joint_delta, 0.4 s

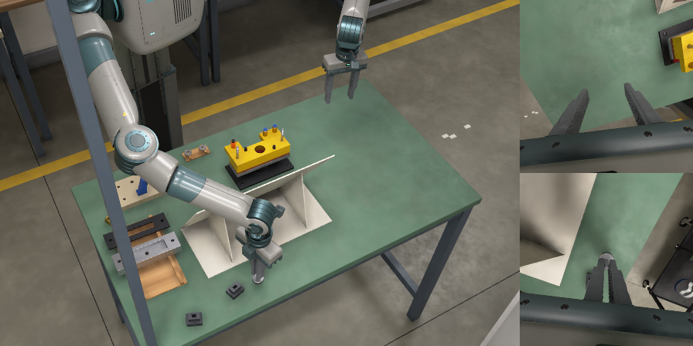R joints 71 19 -90 50 -100 73 -60, 756 -196 60, 1 0 -100, 100 5 1, 9. L joints 92 65 -112 119 81 -72 -149, 490 375 187, -1 -1 -100, -41 -91 1, 68. Torso joints 897. Base. Camera 1385 -773 1506, -47 43 -77, 66 76 2

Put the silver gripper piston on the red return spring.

R537527506563511542530491 L500499500500501499501500
